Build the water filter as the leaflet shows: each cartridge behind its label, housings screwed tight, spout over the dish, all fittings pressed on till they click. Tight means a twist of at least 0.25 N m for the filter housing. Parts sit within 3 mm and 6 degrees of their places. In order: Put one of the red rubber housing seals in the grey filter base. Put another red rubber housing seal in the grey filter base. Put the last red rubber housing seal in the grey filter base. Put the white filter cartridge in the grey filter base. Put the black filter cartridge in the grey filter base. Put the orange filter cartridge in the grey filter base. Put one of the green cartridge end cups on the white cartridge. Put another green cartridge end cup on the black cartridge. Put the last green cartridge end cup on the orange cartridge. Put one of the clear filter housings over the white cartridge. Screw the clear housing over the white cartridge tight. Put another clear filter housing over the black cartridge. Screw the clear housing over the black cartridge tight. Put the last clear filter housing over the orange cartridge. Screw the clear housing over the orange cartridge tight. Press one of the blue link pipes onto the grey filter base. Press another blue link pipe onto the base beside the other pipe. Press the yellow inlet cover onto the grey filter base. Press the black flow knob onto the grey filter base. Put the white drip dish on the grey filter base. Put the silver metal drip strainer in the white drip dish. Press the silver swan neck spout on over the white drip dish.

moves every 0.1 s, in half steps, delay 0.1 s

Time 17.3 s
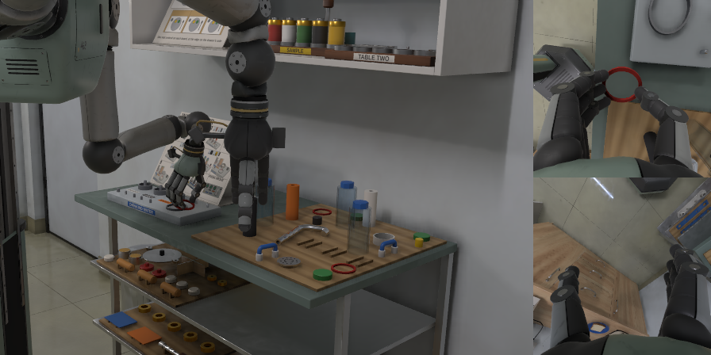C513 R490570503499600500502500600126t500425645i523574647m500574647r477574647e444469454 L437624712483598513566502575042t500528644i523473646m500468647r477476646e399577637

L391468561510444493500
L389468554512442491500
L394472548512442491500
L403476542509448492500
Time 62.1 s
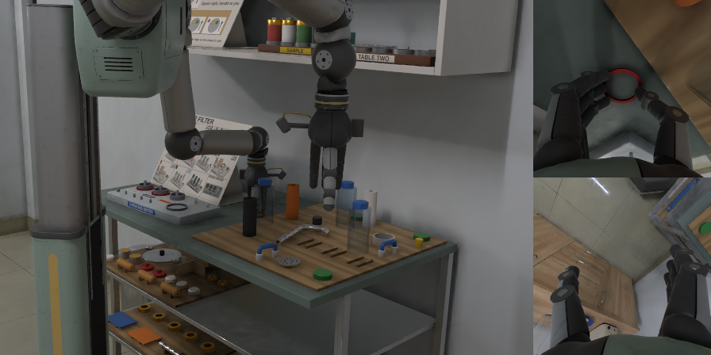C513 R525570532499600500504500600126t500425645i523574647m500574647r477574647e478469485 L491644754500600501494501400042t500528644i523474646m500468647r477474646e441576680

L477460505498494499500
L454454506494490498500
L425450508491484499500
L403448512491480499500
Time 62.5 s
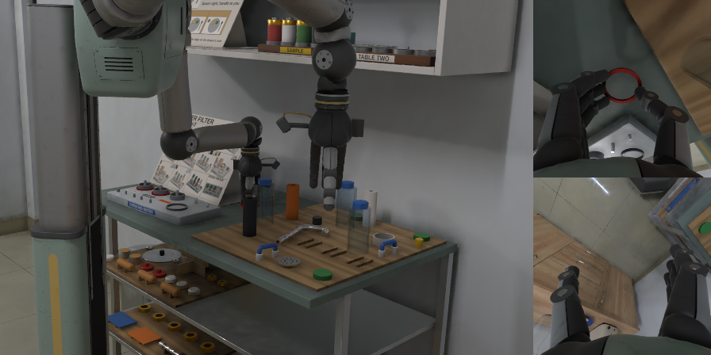C513 R525570533499600500504500600126t500425645i523574647m500574647r477574647e478469485 L484635755501600499500499400042t500528644i523473646m500468647r477474646e438576679

L389446514493476500500
L384450515496474502500
L380460520499472504500t500481494r500508498
L378472526503472507500i500509498
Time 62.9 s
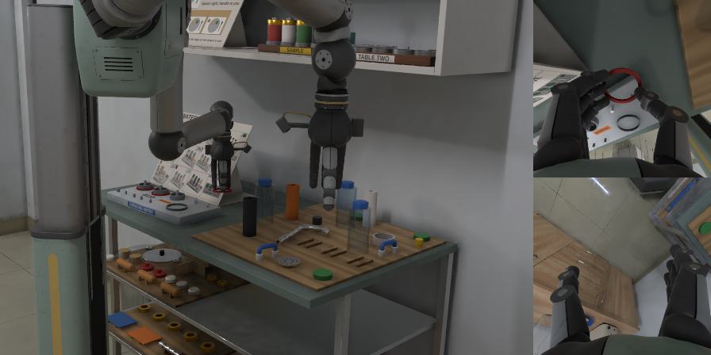C513 R525570533499600500504500600126t500425645i523574647m500574647r477574647e478469485 L460625758502600495519495402042t500528644i523473646m500468647r477474646e431577678

L381488533505472503500
L389504539506474502500
L404520537506480502500r500507498
L426530535504486501500
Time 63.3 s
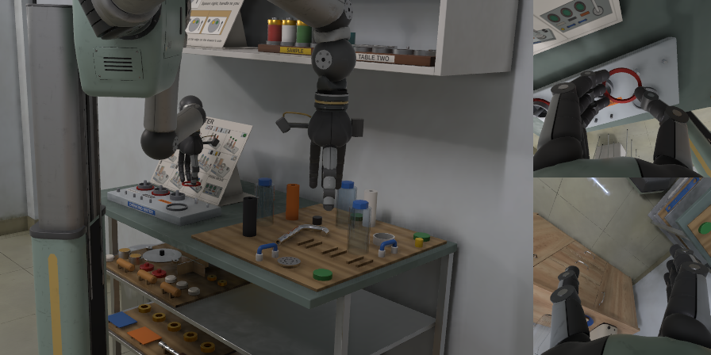C513 R525570532499600500504500600126t500425645i523574647m500574647r477574647e478469485 L435623766501600499538499408041t500528644i523474646m500468647r477474646e426576679

L447536526504488501500
L467532516504492501500
L484520506
hold
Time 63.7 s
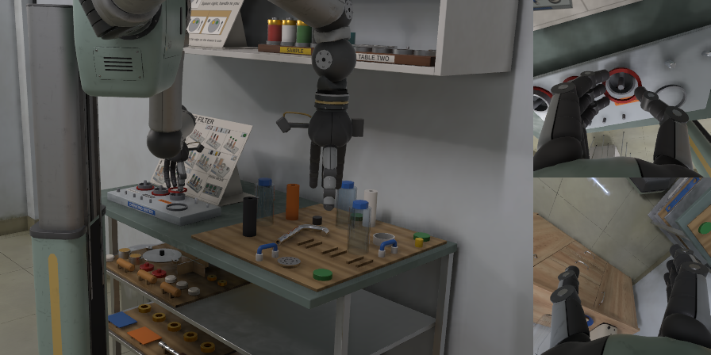C513 R525570533499600500504500600126t500425645i523574647m500574647r477574647e478469485 L425630771501600501545501411041t500528644i523474646m500468647r477474646e429576682

hold
hold
hold
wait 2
L500502500
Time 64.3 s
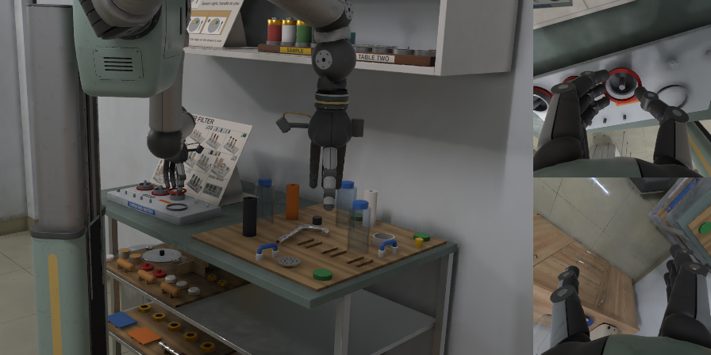C513 R525570533499600500504500600126t500425645i523574647m500574647r477574647e478469485 L425631771501600502545501411041t500528644i523474646m500468647r477474646e429576681

L502504501498500499500
L500506503
L499508502
L498510499
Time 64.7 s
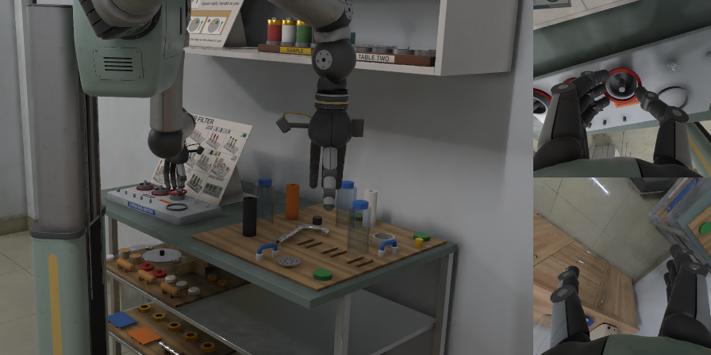C513 R525570533499600500504500600126t500425645i523574647m500574647r477574647e478469485 L425632771501600501545500411041t500528644i523474646m500468647r477474646e430576682

L498510499
L498510499
L499510502
L497510500
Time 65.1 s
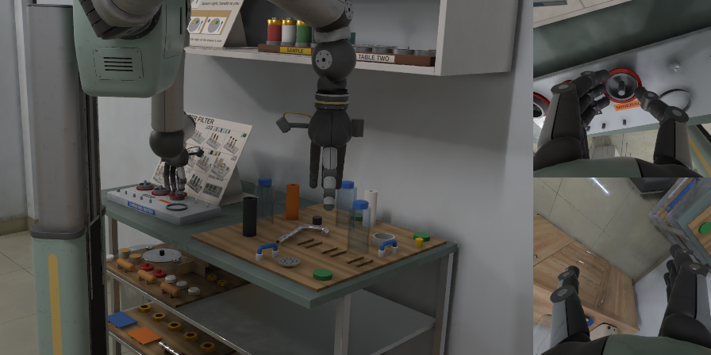C513 R525570533499600500504500600126t500425645i523574647m500574647r477574647e478469485 L425634771501600501545500411041t500528644i523474646m500468647r477474646e431576682

L497508500
L498508499
L497498500
hold
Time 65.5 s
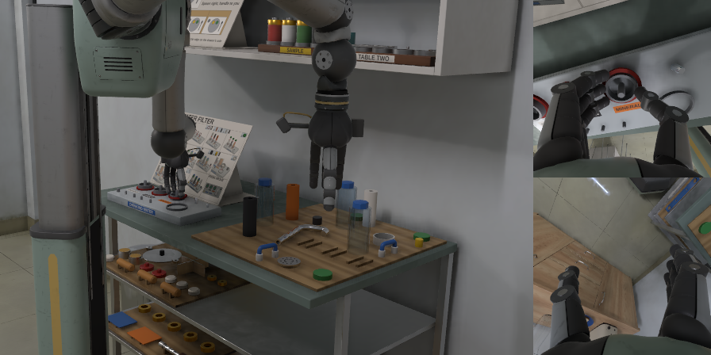C513 R525570532499600500504500600126t500425645i523574647m500574647r477574647e478469485 L426635771501600501545500411042t500528644i523474646m500468647r477474646e431576682

hold
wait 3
Lt500483494i500507498m500513497r500506498
Lt500492497i500501499m500507498r500500499
Lt500505500i500493500m500499499r500493500
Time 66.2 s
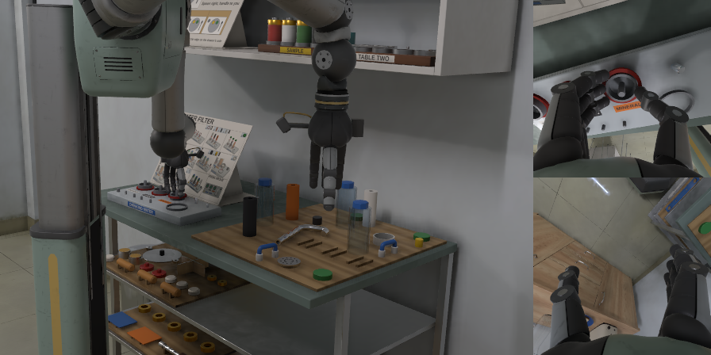C513 R525570532499600500504500600126t500425645i523574647m500574647r477574647e478469485 L425635771501600501545500411042t500528644i523474646m500468647r477474646e431576682

Lt500511501i500490500m500495500r500489501
Lt500513501i500490501m500494500
Lt500511501
Lt500505500m500498500
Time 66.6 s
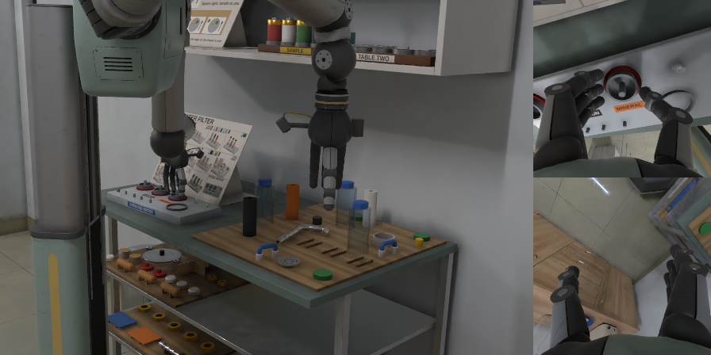C513 R525570533499600500504500600126t500425645i523574647m500574647r477574647e478469485 L425635771501600501545500411055t500536645i523465647m500464647r477465647e431576682

Lt500501500i500499500
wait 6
L498500499
hold
L498500499
hold
hold
L503482500501500498500t500497500i500502500m500502500r500501500
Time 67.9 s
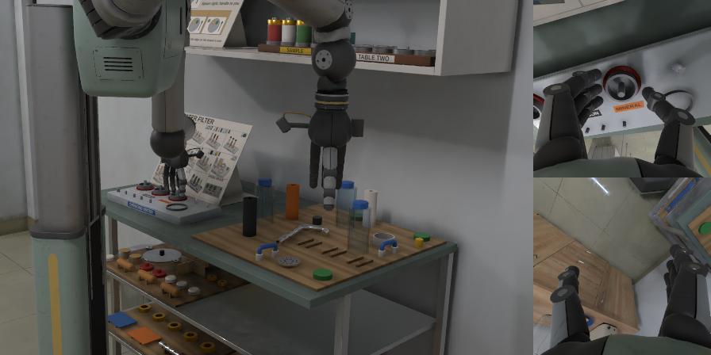C513 R525570533499600500504500600126t500425645i523574647m500574647r477574647e478469485 L425635771501600501545500411059t500539645i523463647m500463646r477464647e431576682

L510464497501502496500t500495500r500502500
L529452491501508491500t500499500m500501500
L553446484502512487500t500497500i500502500m500502500r500502500
L583448476503516485500t500501500i500501500m500501500r500501500
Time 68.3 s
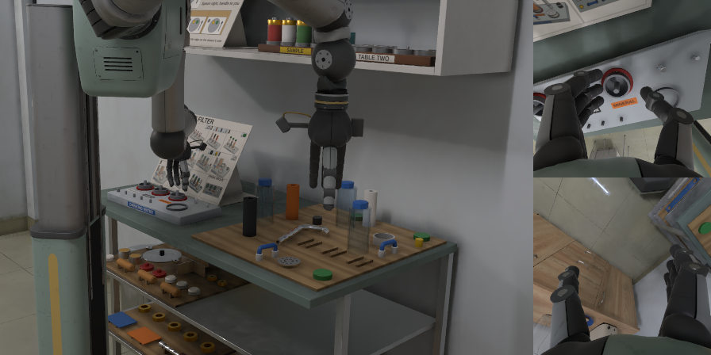C513 R525570533499600500504500600126t500425645i523574647m500574647r477574647e478469485 L430627770506600502541500409055t500537645i523464647m500464647r477465647e431576681

L605454469502518487500t500501500
L618460466500520490500t500501500
L622466467499518494500
L624472468498518499500
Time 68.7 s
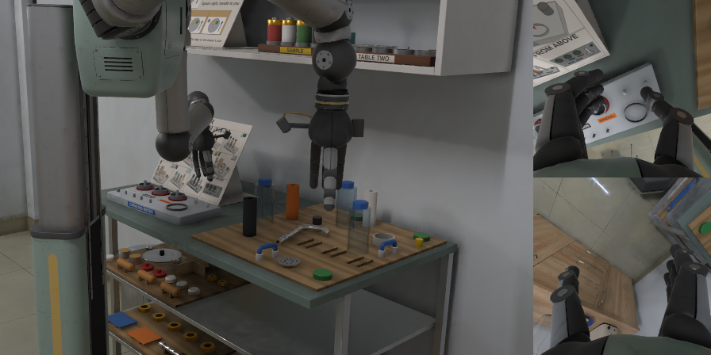C513 R525570532499600500504500600126t500425645i523574647m500574647r477574647e478469485 L454617763514599502528498404054t500537645i523465647m500465647r477465647e436577675

L625476469497518500500
L623480472498518499500
L626482475498520499500
L628484476497522498500
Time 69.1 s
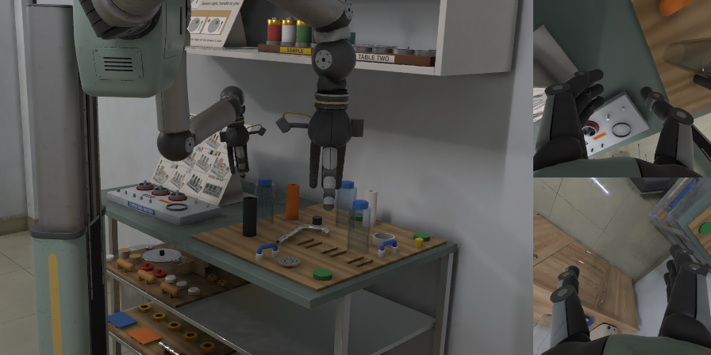C513 R525570533499600500504500600126t500425645i523574647m500574647r477574647e478469485 L482612756514599500515498401054t500537645i523465647m500465647r477465647e437577677

L627486477497522498500
L627486477497524498500
L627484477494526498500
L628480476494526498500
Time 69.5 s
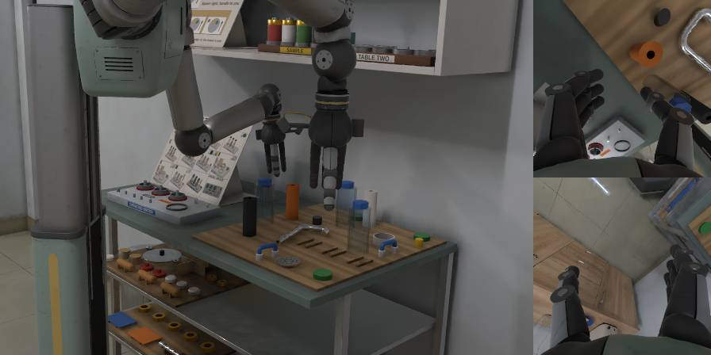C513 R525570533499600500504500600126t500425645i523574647m500574647r477574647e478469485 L510609751513599494497495400054t500537645i523465647m500465647r477465647e447575685

L626480475496526499500
L627478470498526503500
L625474466499526504500
L621474461501526506500
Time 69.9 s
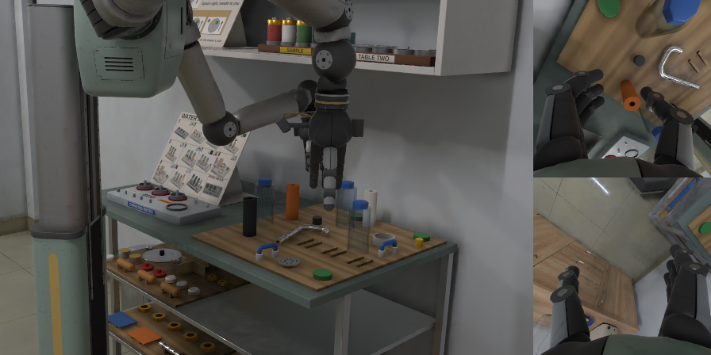C513 R525570533499600500504500600126t500425645i523574647m500574647r477574647e478469485 L538605744508599489477491403054t500537645i523465647m500465647r477465647e465568692

L622476457504526505500
L616484455508526503500
L605496452509526501500
L589514455510524503500
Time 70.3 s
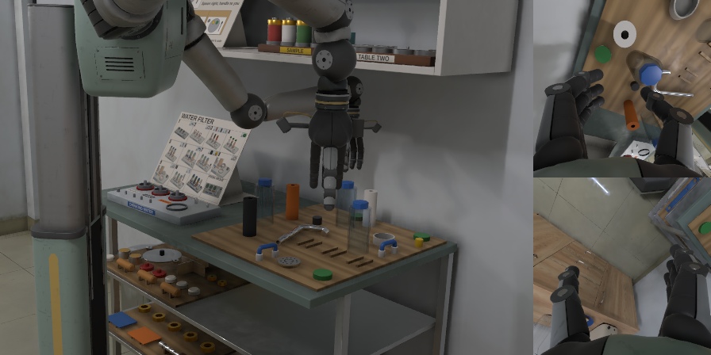C513 R525570533499600500504500600126t500425645i523574647m500574647r477574647e478469485 L565602735501600492459493409054t500537645i523465647m500465647r477465647e483556695

L566532463512520501500
L541542473511516498500
L521540481507510497500
L505526489
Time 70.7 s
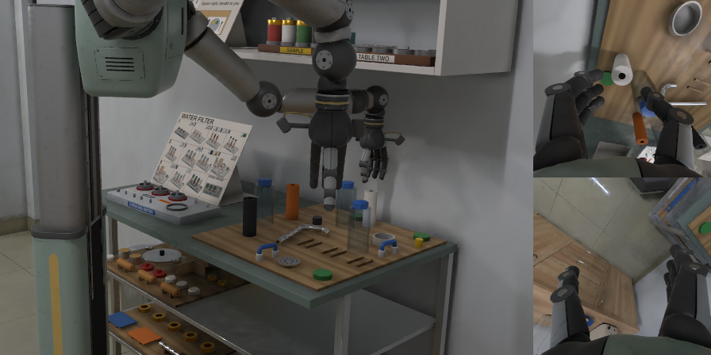C513 R525570532499600500504500600126t500425645i523574647m500574647r477574647e478469485 L577609729499600500447499415054t500537645i523465647m500465647r477465647e494547694

hold
hold
hold
hold
hold
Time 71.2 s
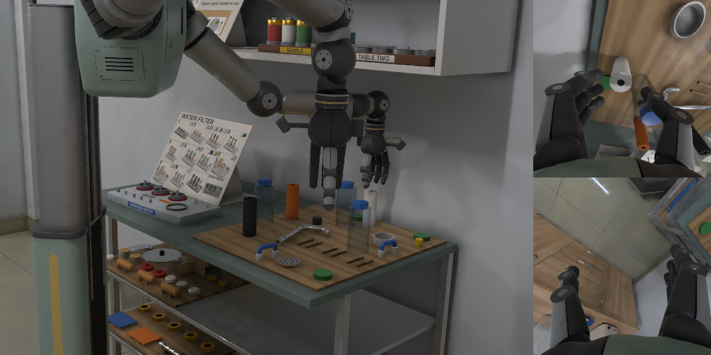C513 R525570532499600500504500600126t500425645i523574647m500574647r477574647e478469485 L578611728500600500446500416054t500537645i523465647m500465647r477465647e494547693

hold
L499514502501502498500
L498530503
L497536500
L497536500
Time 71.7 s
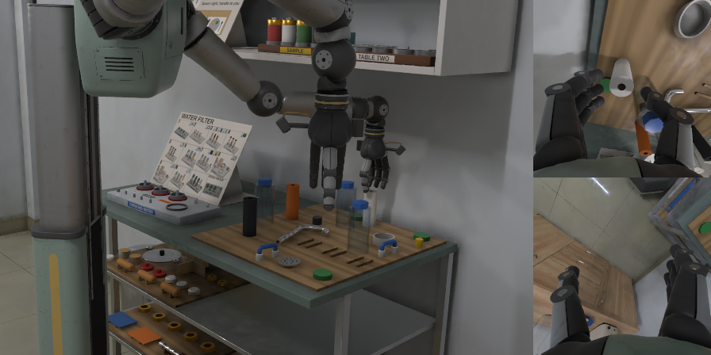C513 R525570532499600500504500600126t500425645i523574647m500574647r477574647e478469485 L578616728500600501445501416054t500537645i523465647m500465647r477465647e494547693

L497534500
L497526500
L496514499
hold
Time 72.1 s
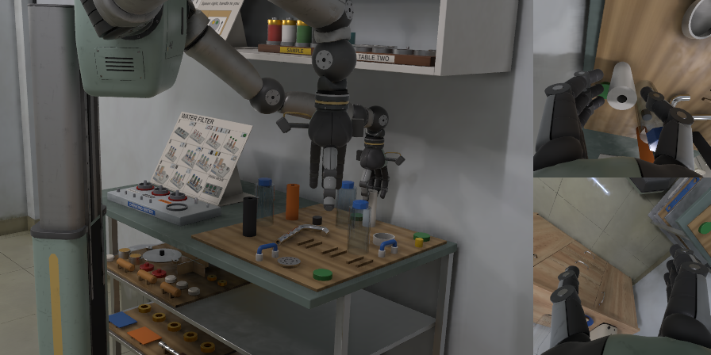C513 R525570533499600500504500600126t500425645i523574647m500574647r477574647e478469485 L578623729500600501446501416054t500537645i523465647m500465647r477465647e496545694

L497498498
hold
hold
hold
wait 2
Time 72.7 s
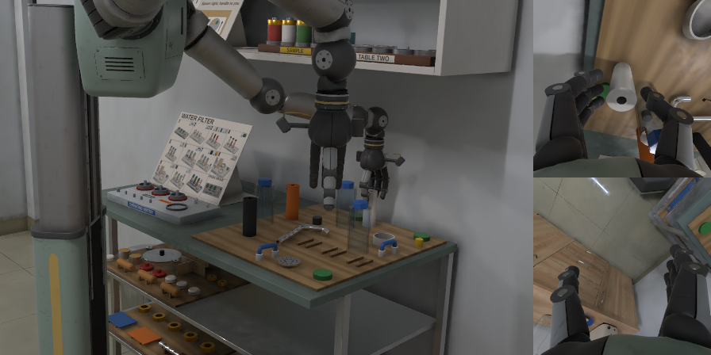C513 R525570532499600500504500600126t500425645i523574647m500574647r477574647e478469485 L578623728500600501446501416054t500537645i523465647m500465647r477465647e496545694

hold
L494496501
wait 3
Lt500497500i500504500m500503500r500504500
Lt500493500i500507500m500507500r500507500
Lt500490500i500510500m500510500r500510500
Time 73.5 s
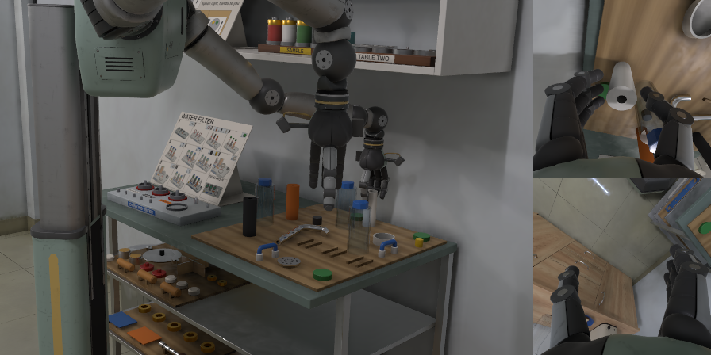C513 R525570533499600500504500600126t500425645i523574647m500574647r477574647e478469485 L578623729500600501446501416054t500537645i523466647m500465647r477466647e496545694

Lt500488500i500512500m500512500r500512500
Lt500488500i500506500m500511500r500506500
Lt500495500i500506500m500505500r500506500
Lt500498499i500501499m500502499r500501499
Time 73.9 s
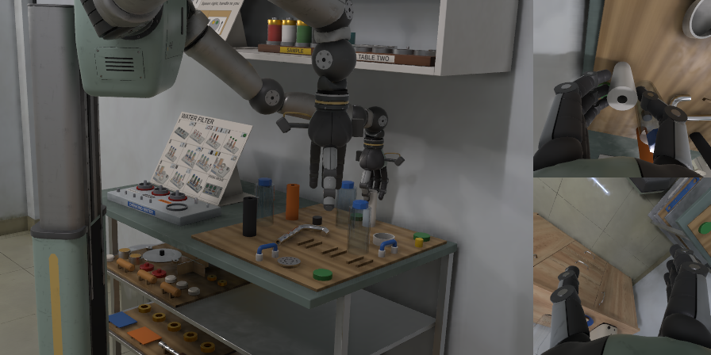C513 R525570533499600500504500600126t500425645i523574647m500574647r477574647e478469485 L578623729500600501446501416034t500527645i523477647m500475647r477477647e496545694

Lt500494498i500503499m500505498r500503499
Lt500488496i500505498m500508497r500505498
Lt500488496m500509498
Lt500488496i500505499m500511497r500505499
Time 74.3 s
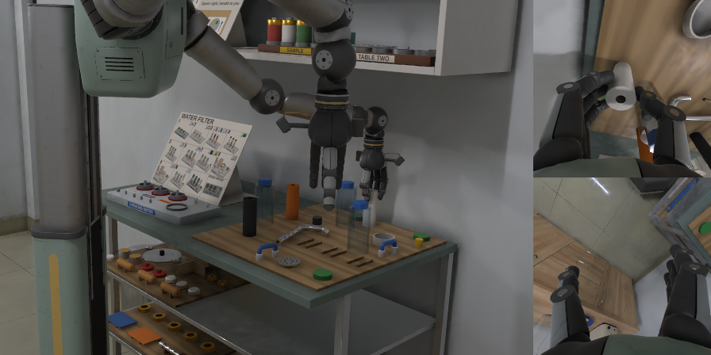C513 R525570533499600500504500600126t500425645i523574647m500574647r477574647e478469485 L578623729500600501446501416033t500524645i523481646m500474647r477481646e496545694

Lm500513497
Li500503499m500514496
Li500503499m500515496
Lr500502499
L496486499
L495462504500498500500
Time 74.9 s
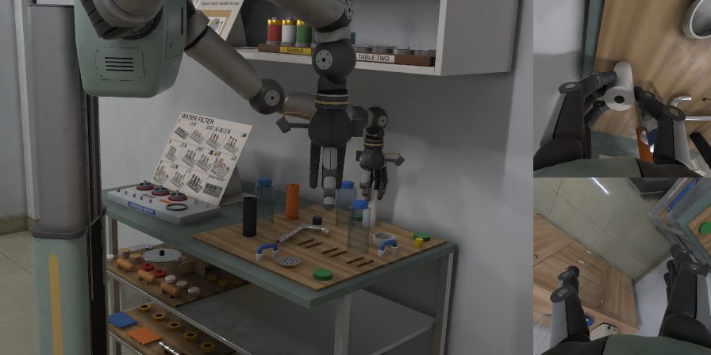C513 R525570533499600500504500600126t500425645i523574647m500574647r477574647e478469485 L578623729500600501446501416032t500523644i523484645m500473647r477485645e496545694

L491442516498494499500
L481432530500488497500
L462436547500484497500
L437452561500480497500
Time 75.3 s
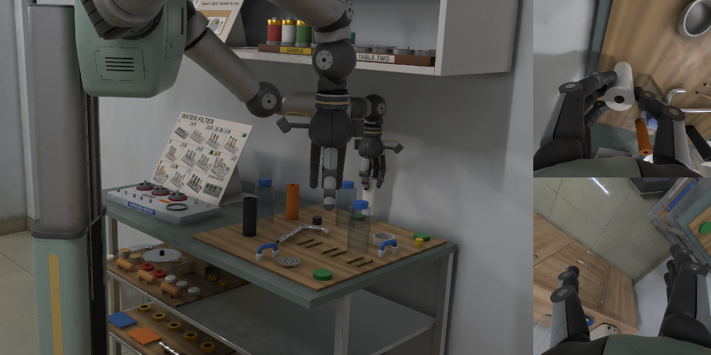C513 R525570532499600500504500600126t500425645i523574647m500574647r477574647e478469485 L576612732501600501450501414032t500523644i523484645m500473647r477485645e493548694

L414470572501478498500
L398484577501478498500
L390494579501478496500
L383502578502478497500
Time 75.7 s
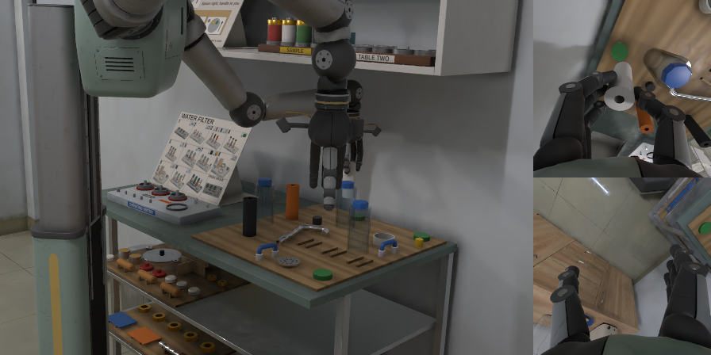C513 R525570533499600500504500600126t500425645i523574647m500574647r477574647e478469485 L560605747504600502464503407032t500523644i523484645m500473647r477485645e481557699

L384504572504478498500
L386504571504478498500
L387506569504480498500
L394504562504482498500
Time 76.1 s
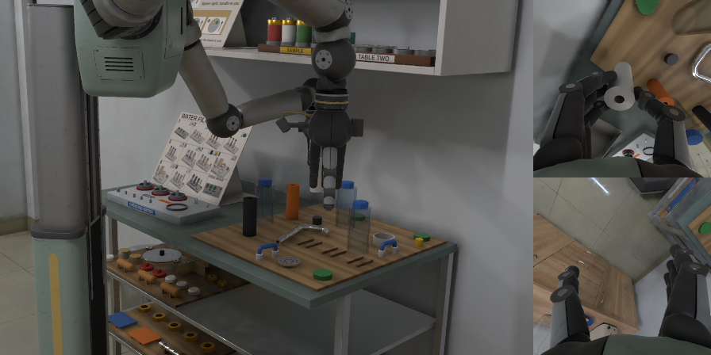C513 R525570533499600500504500600126t500425645i523574647m500574647r477574647e478469485 L538605761507600504478505403032t500523644i523484645m500473647r477485645e465565702

L406502553503484500500
L424502541503486500500
L447500529502490501500
L479498509
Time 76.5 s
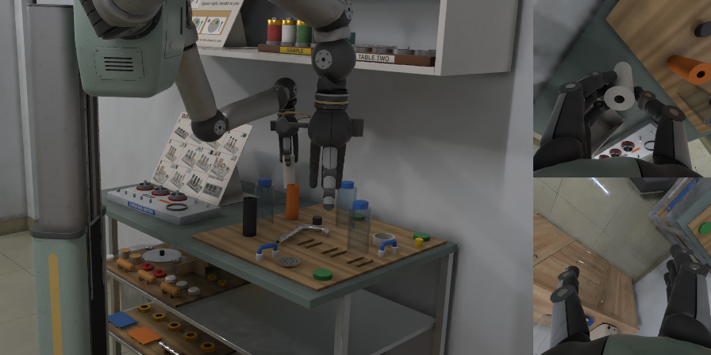C513 R525570533499600500504500600126t500425645i523574647m500574647r477574647e478469485 L515607775508599507493508401032t500523644i523484645m500473647r477485645e455568702

L494498501
hold
hold
hold
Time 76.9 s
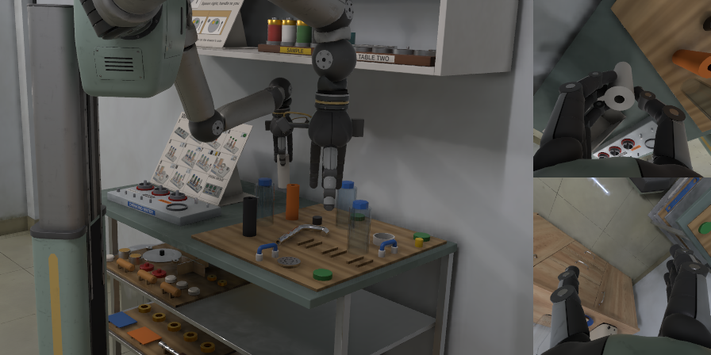C513 R525570533499600500504500600126t500425645i523574647m500574647r477574647e478469485 L512607777507599508494508400032t500523644i523484645m500473647r477485645e454568703

hold
L498498499
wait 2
B497497500
B489489500
B479477501
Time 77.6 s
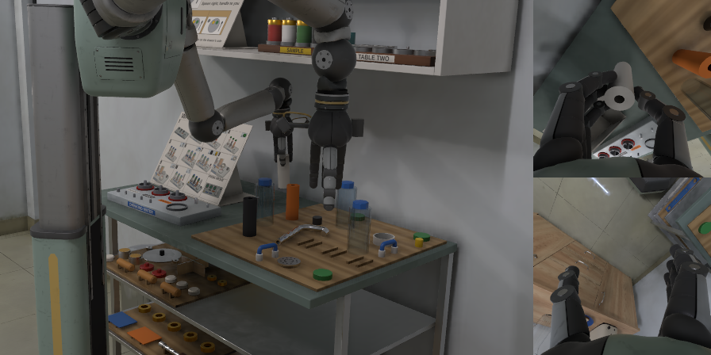C513 R525570533498600500504500600126t500425645i523574647m500574647r477574647e478469484 L512607777507599507494508400032t500523644i523484645m500473647r477485645e454568703

L491490491 B470467502
Lt500490498m500516496r500500501 B464461502
B463461502
L498498499501500498500 B467465502
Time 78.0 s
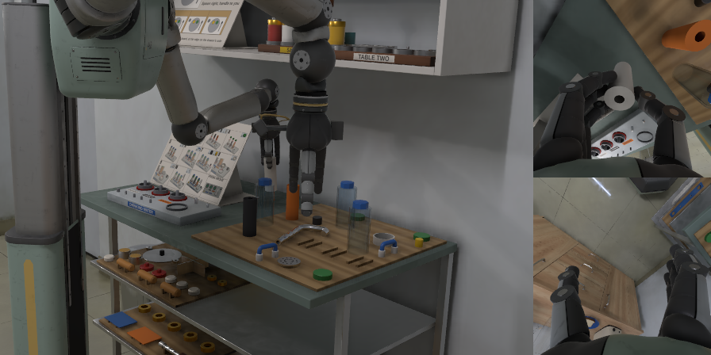C513 R512570520499600500504500600126t500425645i523574647m500574647r477574647e465469472 L498607765507599507494508400032t500523644i523484645m500473647r477485645e440568690

B473471501
B484482501
hold
hold
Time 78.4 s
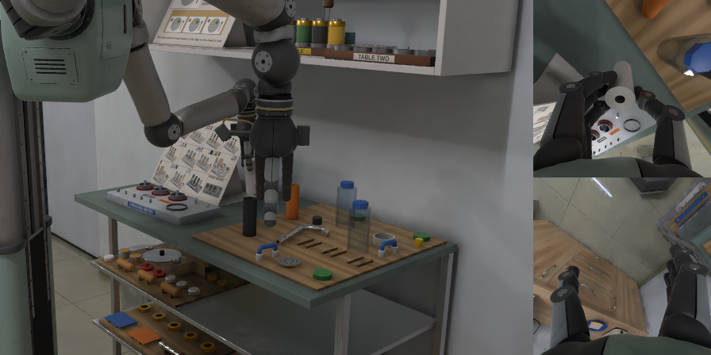C513 R500570508499600501503499600126t500425645i523574647m500574647r477574647e455469461 L485606752508599508495509401032t500524645i523484645m500474647r477485646e429568678

hold
hold
hold
hold
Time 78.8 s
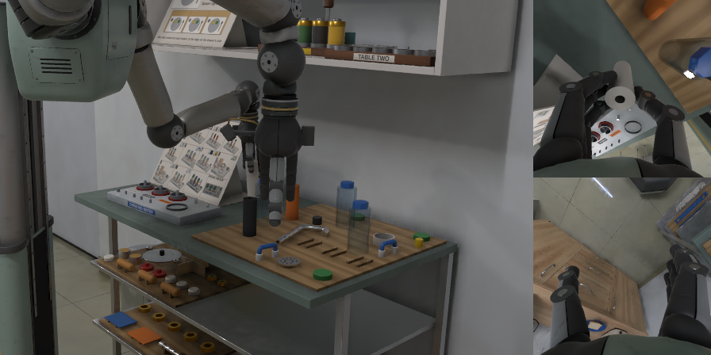C513 R502570510498600500503500600126t500425645i523574647m500574647r477574647e455469461 L487608754507599508495508400032t500524645i523484645m500474647r477485646e429568678

hold
hold
hold
hold
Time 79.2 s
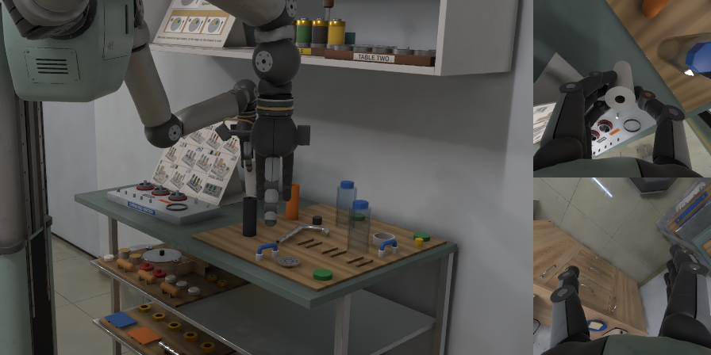C513 R501570508499600500503500600126t500425645i523574647m500574647r477574647e454469461 L485607752507599508495508400032t500524645i523484645m500474647r477485646e428568678

L471496513500502503500
L440494528500504503500
L413494541500506503500
L394494551501508506500
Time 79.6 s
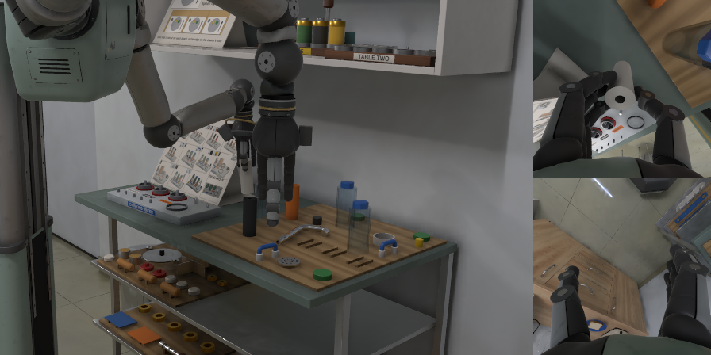C513 R501570509499600500503500600126t500425645i523574647m500574647r477574647e454469461 L480607756506599508493508401032t500524645i523484645m500474647r477485646e426568679

L387494556501510506500
L384494557499510504500
L382492553499510504500
L378490552502512504500
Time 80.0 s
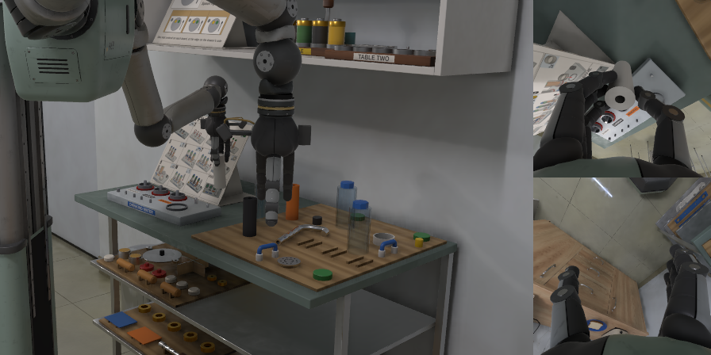C513 R501570509499600500503500600126t500425645i523574647m500574647r477574647e454469461 L456606768504600507486508401032t500524645i523484645m500474647r477485646e420568682

L379488551503512502500
L376488551500512503500
L380490553499510502500
L382492557497510500500
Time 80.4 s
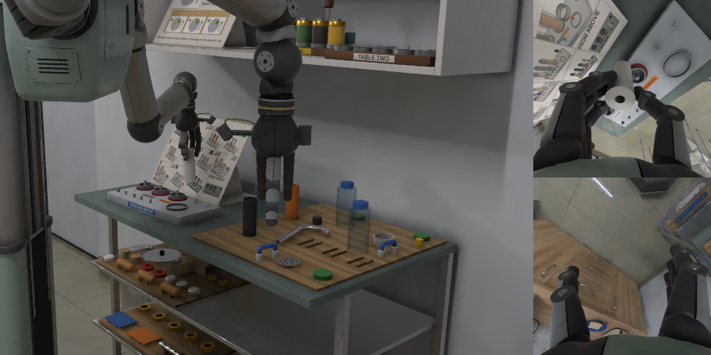C513 R501570509499600500503500600126t500425645i523574647m500574647r477574647e454469461 L430604779503600508477508403032t500524645i523484645m500474647r477485646e414566688

L386496561496510499500
L391500564494508501500
L409508557496504502500
L424512551498502506500
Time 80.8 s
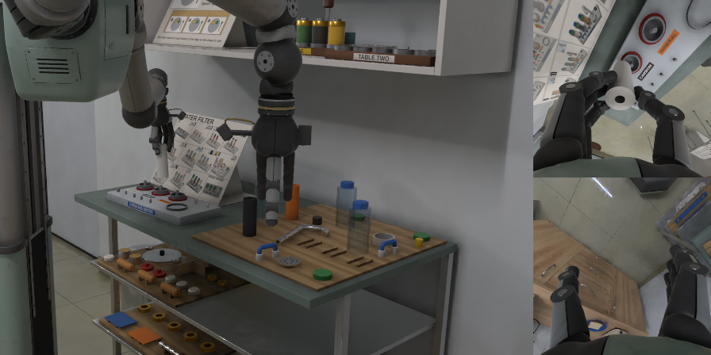C513 R501570509499600500503500600126t500425645i523574647m500574647r477574647e454469461 L405604793504600503470504405032t500524645i523484645m500474647r477485646e407557701

L444518536i500501500m500515495r500501499
L465520521504500505500
L481514509
hold
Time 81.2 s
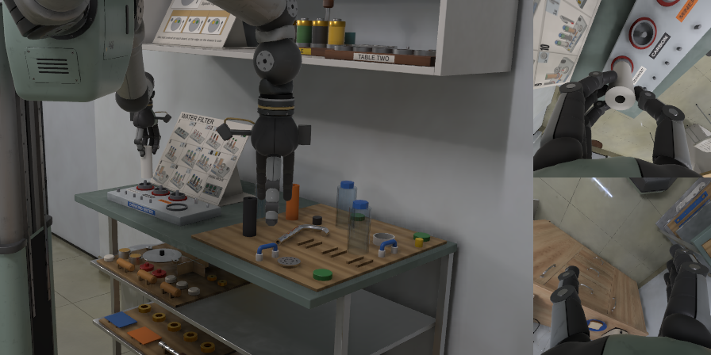C513 R501569509499600500503500600126t500425645i523574647m500574647r477574647e454469461 L393608801501600502469503405032t500524645i523484645m500474647r477485645e401549710

hold
hold
hold
hold
hold
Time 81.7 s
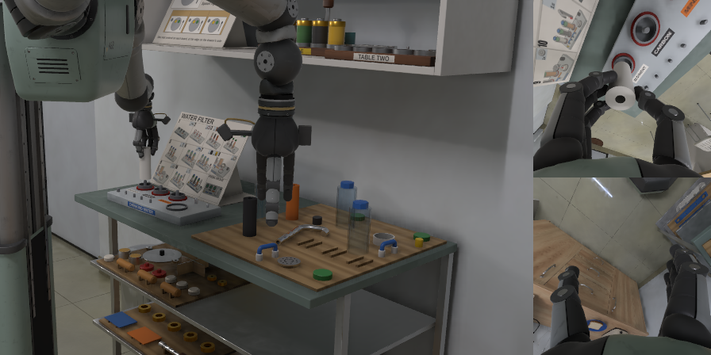C513 R501570509499600500503500600126t500425645i523574647m500574647r477574647e454469461 L392609802500600503469503405032t500524645i523484645m500474647r477485645e401548710

L497498498499500502500
L495502496
L495504496
L497506498
